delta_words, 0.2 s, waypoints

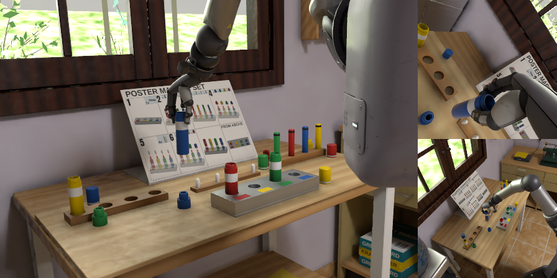R -72 150 936, -1 100 0, -72 -1 70, 22, tips 13 21 104, 20 55 105, 5 56 105, -8 36 47. Base. Camera 365, -1 21 98, 100 4 0

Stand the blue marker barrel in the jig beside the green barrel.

R right 53 up 1 away 13 cw 2 close 15t501513497i499494499m500493497r500500500 B500500500
